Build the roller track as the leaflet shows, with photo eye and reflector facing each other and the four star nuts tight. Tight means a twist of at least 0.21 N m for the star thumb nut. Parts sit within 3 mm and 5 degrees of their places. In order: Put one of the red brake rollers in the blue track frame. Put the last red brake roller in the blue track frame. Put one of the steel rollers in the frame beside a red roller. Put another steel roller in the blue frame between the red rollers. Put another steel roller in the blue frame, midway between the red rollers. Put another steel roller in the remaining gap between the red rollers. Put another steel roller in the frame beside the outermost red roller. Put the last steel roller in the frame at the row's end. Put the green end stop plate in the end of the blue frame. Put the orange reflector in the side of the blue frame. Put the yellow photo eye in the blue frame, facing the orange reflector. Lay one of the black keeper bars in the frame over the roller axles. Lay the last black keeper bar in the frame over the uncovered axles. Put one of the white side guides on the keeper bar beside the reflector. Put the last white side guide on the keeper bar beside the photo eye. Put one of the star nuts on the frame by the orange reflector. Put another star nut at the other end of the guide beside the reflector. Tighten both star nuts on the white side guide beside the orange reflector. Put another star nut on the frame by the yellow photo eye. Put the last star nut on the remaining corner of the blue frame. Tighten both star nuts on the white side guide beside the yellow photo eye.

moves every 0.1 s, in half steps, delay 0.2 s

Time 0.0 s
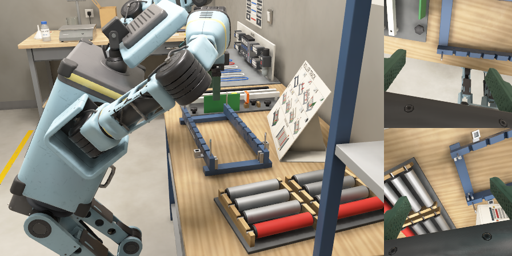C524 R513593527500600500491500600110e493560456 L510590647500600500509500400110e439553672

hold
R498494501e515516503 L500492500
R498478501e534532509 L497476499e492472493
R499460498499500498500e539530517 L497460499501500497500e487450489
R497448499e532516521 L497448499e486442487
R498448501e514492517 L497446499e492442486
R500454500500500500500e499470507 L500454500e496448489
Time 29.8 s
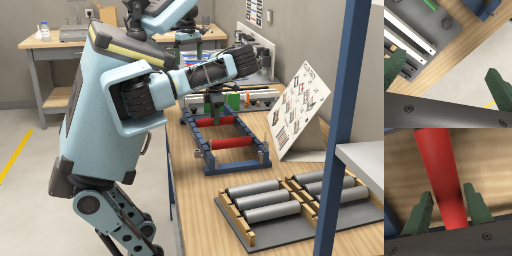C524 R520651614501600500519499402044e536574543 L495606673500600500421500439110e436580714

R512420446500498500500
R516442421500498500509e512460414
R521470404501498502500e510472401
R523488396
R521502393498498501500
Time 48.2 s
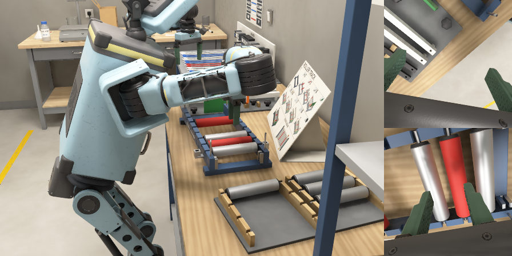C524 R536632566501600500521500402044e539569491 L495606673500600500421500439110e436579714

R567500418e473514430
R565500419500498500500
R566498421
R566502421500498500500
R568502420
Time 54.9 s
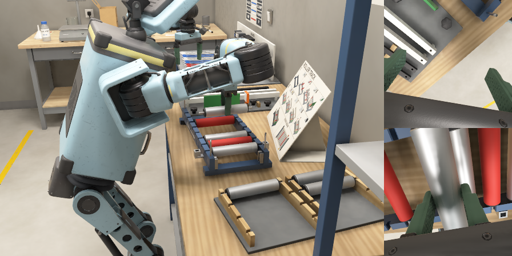C524 R527633586500600499521499402036e541567511 L495606673500600500421500439110e436579714

R499520498
hold
hold
hold
R502512499500502500500
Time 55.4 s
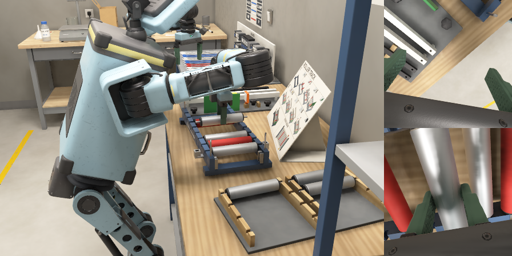C524 R525643589500600500521500402036e542572515 L495606672500600500421500439110e436579714

R502528499
R500538500
R500536500
R500532500
R500524500e501510506
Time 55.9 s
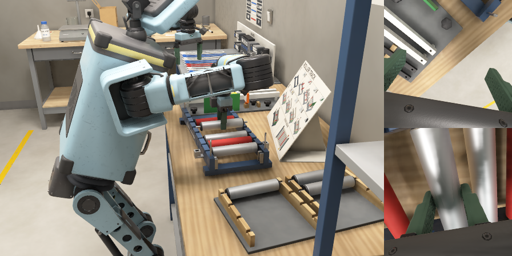C524 R525649589500600500520500402036e543575516 L495606672500600500421500439110e436579714

R499520498e500504504
R500516500
R498510501
hold
hold
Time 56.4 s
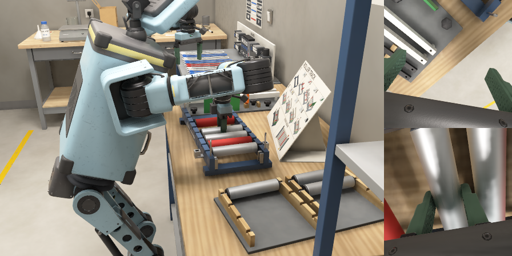C524 R525655589500600500520500402036e543578517 L495606673500600500421500439110e436579714

hold
R500500500500502500510
R500500500500502500508
hold
hold
hold
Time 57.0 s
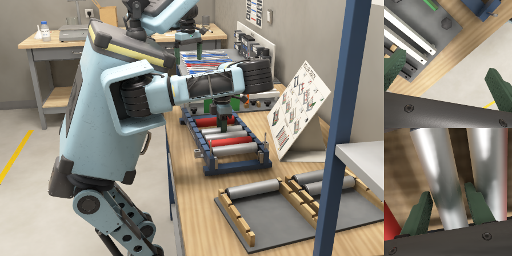C524 R525655589500600500519500402044e543578517 L495606672500600500421500439110e436579714

hold
R500478500
R502454499
R502428492
R503414480
R507418455500498500500
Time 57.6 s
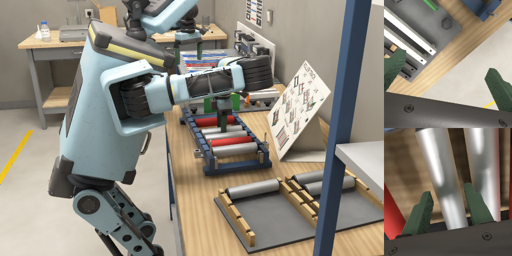C524 R525649589500600500519500402044e543576516 L495606673500600500421500439110e436579714

R512438430498496501500
R517464414e486478407
R518484404500498500509
R518494399500496500500
R518500399
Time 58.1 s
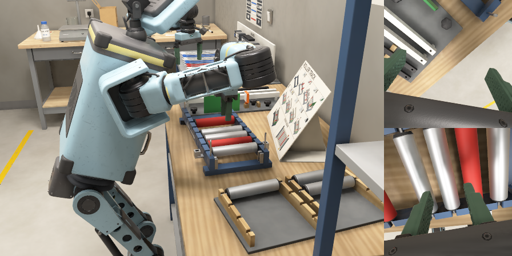C524 R528632571500600500521500402044e540566499 L495606672500600500421500439110e436579714

R518502399498496501500
R518500399
R518500399500498500500e446520402
R518500399499496498500e437520409
R518500399e433524414
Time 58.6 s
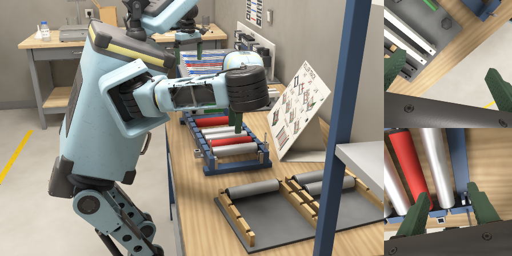C524 R533632544500600500524500403053e530571469 L495606673500600500421500439110e436579714

R518502399498498501500
R519500401498498501500
R519502401500496500500
R517514402
R516530407497498499500
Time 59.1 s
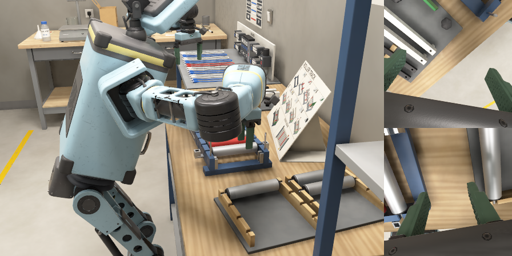C524 R538632516500600500527500404053e512579446 L495606672500600500421500439110e436579714

R514550429497498499500
R509566454
R505556479
R502538495
R500518500
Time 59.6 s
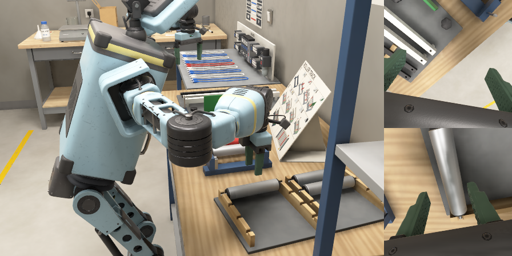C524 R542644497500600500529500404053e496588435 L495606672500600500421500439110e436579714

hold
hold
R499518498
R499536498
R499548498
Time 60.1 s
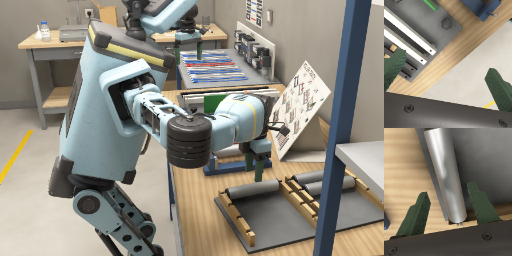C524 R542648496500600500529499404053e495589435 L495606673500600500421500439110e436579714

R500550500
R497542499
R498528501
R500514500
hold
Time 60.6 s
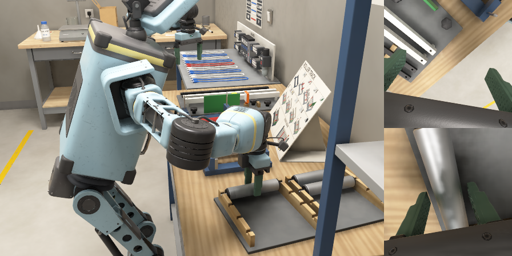C524 R542660496500600499529499404053e496590435 L495606672500600500421500439110e436579714

hold
R500500500500500500474
hold
hold
hold
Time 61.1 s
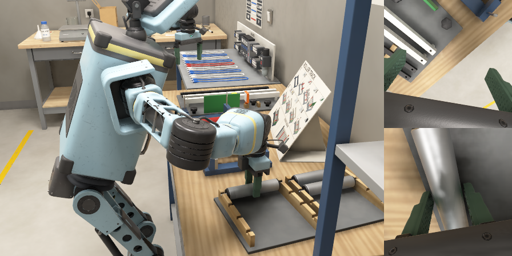C524 R542661496500600499529499404037e496590436 L495606672500600500421500439110e436579714

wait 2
R500476500
R501450502
R501420502
R498400505
R496396523
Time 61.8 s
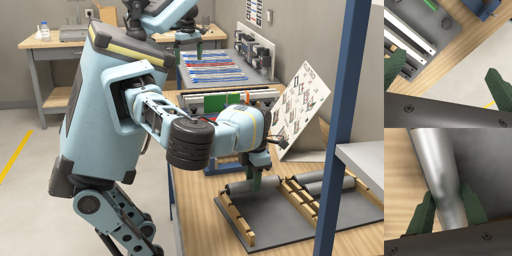C524 R542656496500600500529500404036e495590435 L495606672500600500421500439110e436579714

R493408545e536470517
R488434575500502500500e557458533 Le498496501
R485462594e571454546 Le501498502
R483484603501502502500e577458558
R480492606501502502500e579460571
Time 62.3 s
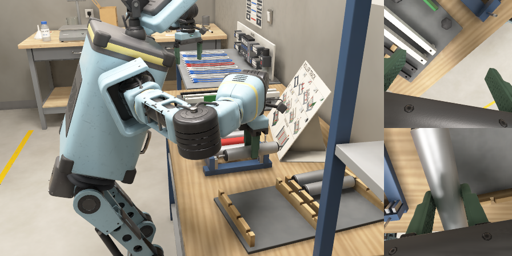C524 R540631506501600500528499404036e502583439 L495606672500600500421500439110e435578714

R481496608500502500500e579462578
R481500608502504499500e573464588
R481500608
R481500608
R481500608501502502500
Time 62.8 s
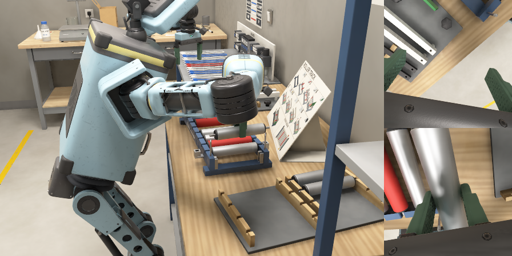C524 R535629535500600499526499403036e523572459 L495606672500600500421500439110e436579714

R481498608500504500500e545474608
R481498608
R480498609502502499500
R479500607503502501500
R480500606503504501500
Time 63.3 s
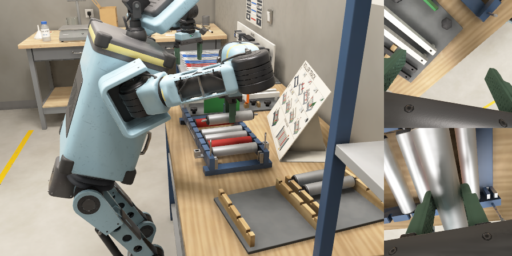C524 R530629564501600499524498403036e537565488 L495606673500600500421500439110e436579714

R482502605e503496610
R483510603500502500500e496496605
R487534585e496514589
R490556560502502499500
R496556530
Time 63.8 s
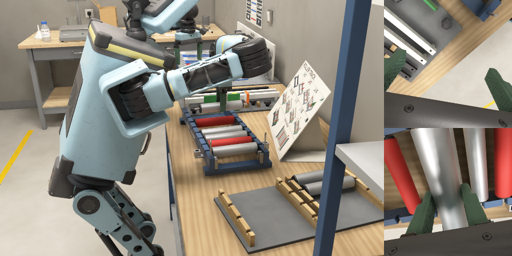C524 R524631593500600499521499402036e540564519 L495606673500600500421500439110e436579714

R500538509
R502522499
hold
hold
hold
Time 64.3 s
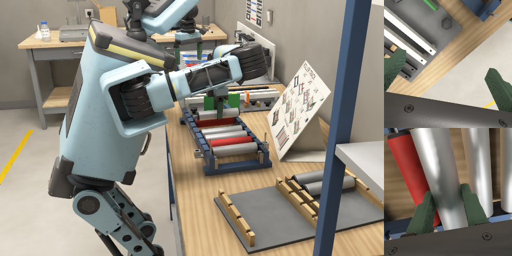C524 R523642602500600500520500402036e540571529 L495606672500600500421500439110e436579714

R499512498
R499528498
R499538498
R500538500
R500532500
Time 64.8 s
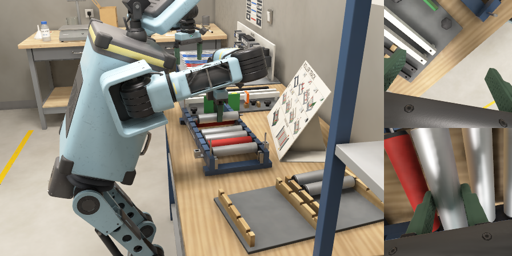C524 R523647602500600500520500402036e540572529 L495606672500600500421500439110e436579714

R499526498
R500520500
R500516500
hold
R500502500
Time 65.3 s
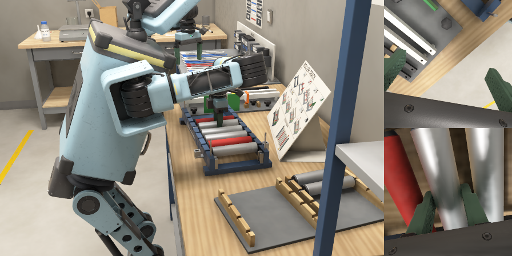C524 R523654602500600500520500402036e541577530 L495606672500600500421500439110e436579714

hold
hold
R500500500500500500510
R500500500500500500508
hold
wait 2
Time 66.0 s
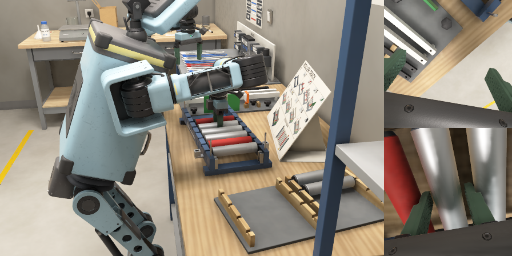C524 R523655602500600500520500402044e541578530 L495606673500600500421500439110e436579714

hold
R500484500
R500464500
R500442500
R500426500
R500422500
R500432500
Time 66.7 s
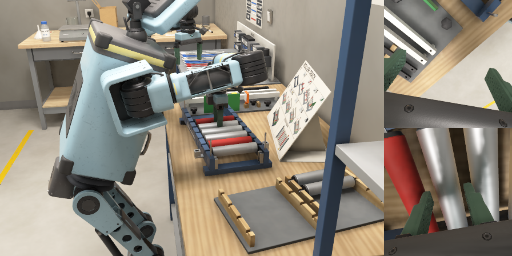C524 R523648602500600500520500402044e541574529 L495606673500600500421500439110e436579714

R500452500e493470495
R500470500
R500486500
hold
hold
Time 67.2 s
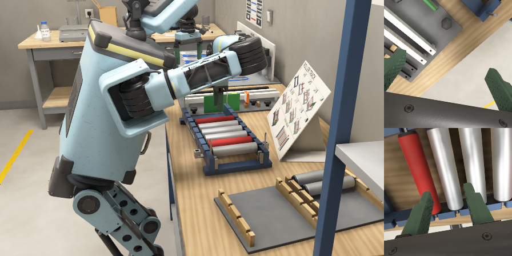C524 R522632601500600500520500402044e539565527 L495606672500600500421500439110e436579714

hold
B499502504
B498507516
B495515533
B493522549
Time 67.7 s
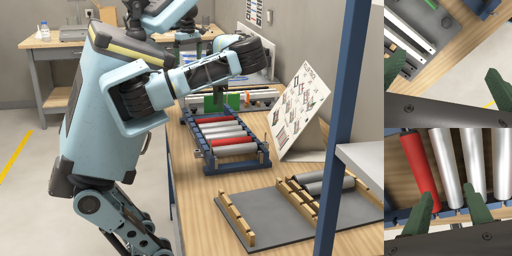C524 R522632603500600500521500402044e539565528 L494606673500600500422500438110e435579714

B491527560
B490529565
B491529564
B492526558
B493521548
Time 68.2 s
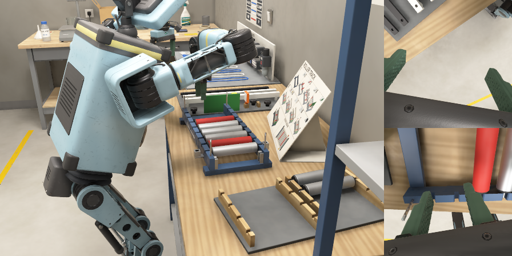C524 R504632632500600500541500409044e537565559 L462606696500600500436500423110e400579722

R504500498 B495514533
B498506515
hold
hold
hold
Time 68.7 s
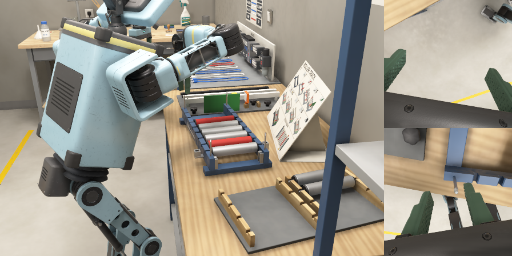C524 R489632648501600500552499415044e531565584 L439606706500600500447500415110e370579724

hold
hold
hold
hold
hold
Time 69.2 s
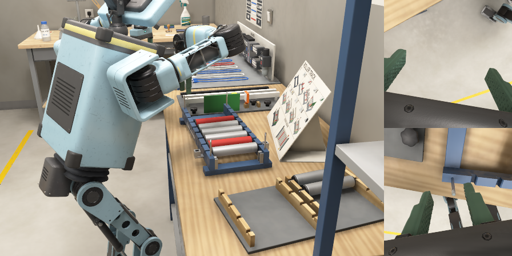C524 R490632648500600500552500415044e531565583 L440606705500600500446500416110e371579724

hold
R513500482500500500509
R529500461500502500500
R546500438500504500500
R555500422500504500500
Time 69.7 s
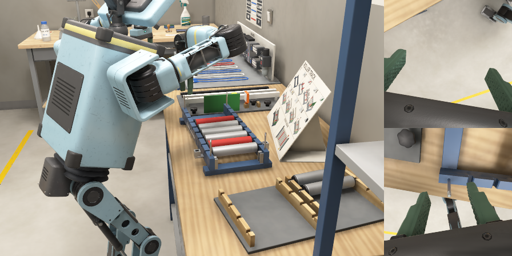C524 R492632645500600500552500415053e532565582 L440606706500600500446500416110e370579724

R561500415500504500500
R562500414500504500500
R563500415498504501500e521502397
R562500416498504501500
R561500415499504498500
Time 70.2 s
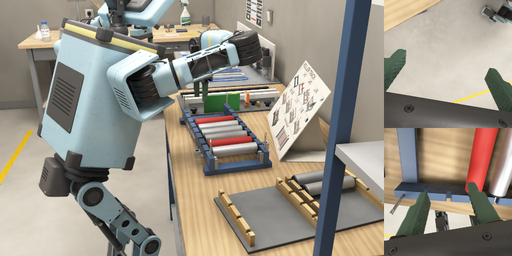C524 R508632624500600500549500413053e541566557 L440606705500600500446500416110e370579724

R562500414499504498500
R562500414498504501500
R563500415498504501500e485518397
R563500415499504498500e478516401
R561500415499504498500e473524405
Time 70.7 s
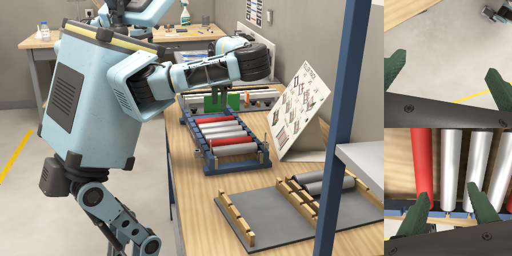C524 R525632600500600500545500411053e542570528 L440606705500600500446500416110e370579724

R561502415498504501500e470528412
R563500415500504500500e463528420
R563500415499506498500e462526425
R562502414e462526434
R562500414500504500500
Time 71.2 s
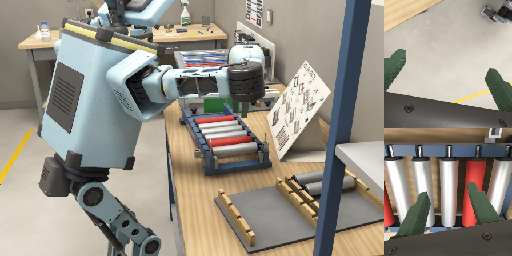C524 R543632577500600500542500409053e535577502 L440606705500600500446500416110e370579724

R562500414500504500500
R561500415497504499500
R562500416497504499500
R563502415499504498500
R563500415499504498500
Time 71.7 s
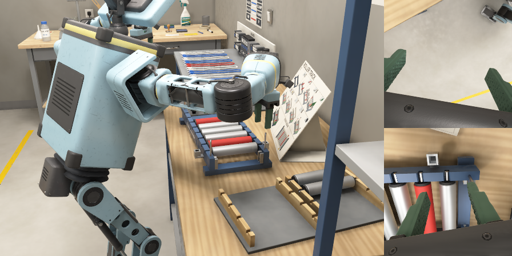C524 R560632553500600500538500408053e524584486 L440606705500600500446500416110e370579724

R563500415500506500500
R563500415
R562500414499504498500
R561500415499504498500
R562500416499504498500
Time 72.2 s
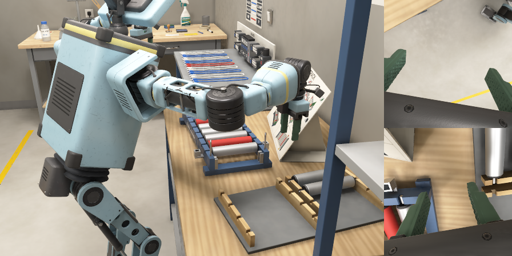C524 R577632529499600501534501406053e519588480 L440606705500600500446500416110e370579724

R564504417497504499500
R562514418497504499500
R558526423499504498500
R545548441499504498500
R531566460e517500514
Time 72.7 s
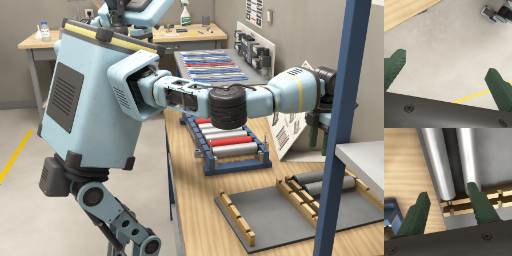C524 R593634506499600501531501405053e520587482 L440606705500600500446500416110e370579724

R517558481e512500509
R507540496e504502503
R501520502e500502500
hold
hold
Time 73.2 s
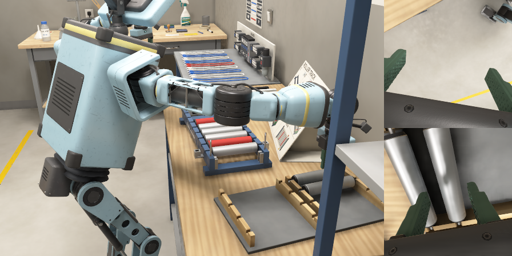C524 R599648499499600500529500404053e524588485 L440606705500600500446500416110e370579724

hold
R500518500
R502536499
R502546499
R500548500
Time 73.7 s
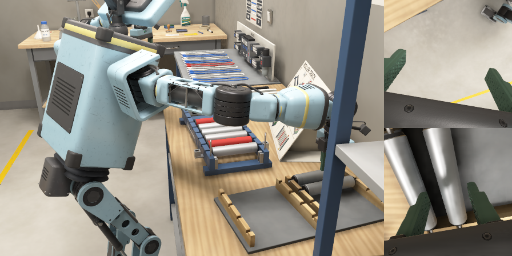C524 R599650499500600500529500404053e524588485 L440606705500600500446500416110e370579724

R499542498
R500530500
R501514502
hold
R500500500
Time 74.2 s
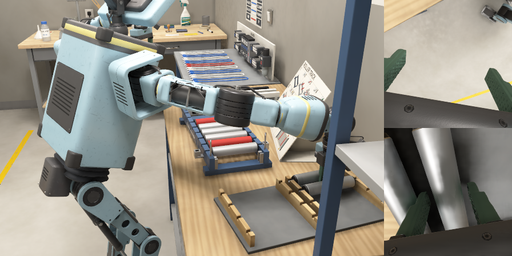C524 R600661499500600500529500404053e525590487 L440606705500600500446500416110e370579724

R500500500500500500474
hold
hold
R500500500
hold
hold
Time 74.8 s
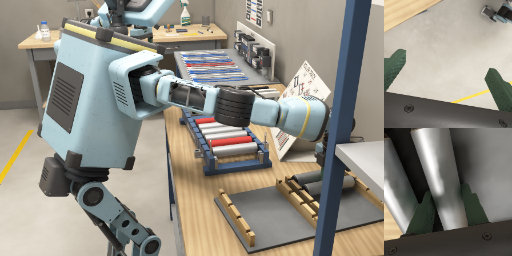C524 R600661499500600500529500404036e525590487 L440606705500600500446500416110e370579724

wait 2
R500476500
R500450500
R499420503
R496400505
R485398518500502500500
R473408533500504500500
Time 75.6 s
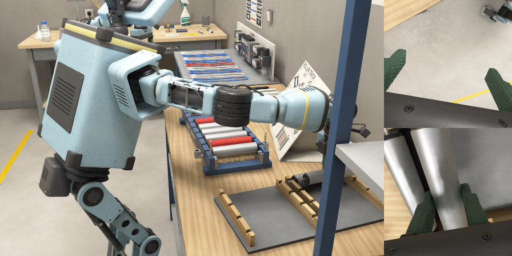C524 R599648499500600500529500404036e524588485 L440606705500600500446500416110e370579724

R454432553501504502500
R438458570501506502500
R431478578500508500500
R429490582501508502500
R429498582501506502500
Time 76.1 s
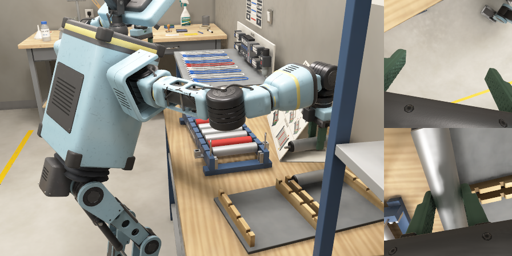C524 R588629512501600500525500403036e519587480 L440606705500600500446500416110e370579724

R430500584501506502500
R431498587
R433498591501504502500
R436500592
R439500593501502502500
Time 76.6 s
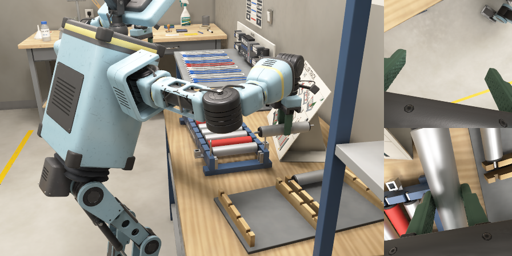C524 R569628534501600500520500402036e517588478 L440606705500600500446500416110e370579724

R440502594501502502500
R442502595
R446500598
R448502597
R450502596e541442567 Le501500502
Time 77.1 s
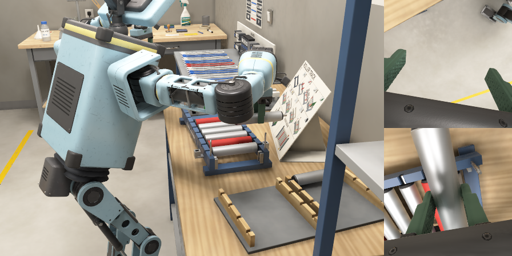C524 R553628560500600500518499402036e525585486 L440606705500600500446500416110e370579724

R450500596e537434576
R447498599e539446588
R446502598500498500500e537468594
R449498598e531472599
R450500596e525474600
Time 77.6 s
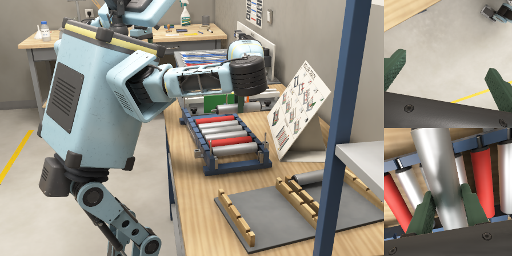C524 R539629586500600499518499402036e537574506 L440606706500600500446500416110e371580724

R450500596501498502500e519478601
R450500596e512482605
R450504596e505486609
R452512592502498499500e499490603
R462536573
